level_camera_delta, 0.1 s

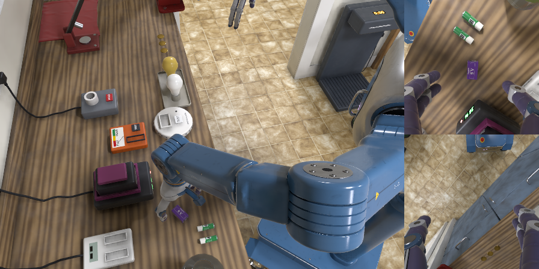R 154 646 1015, 0 100 0, -53 0 -85, 126, tips 0 -75 146, 12 74 147, -12 74 147. L -55 768 331, 0 100 0, -70 0 -71, 98, tips 0 58 146, 12 -57 147, -12 -57 147. Camera 1760, 0 81 59, 100 -1 0

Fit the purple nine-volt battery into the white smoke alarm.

R499500500500500500500 L499505500500500500488t500491500i500509500m500508500
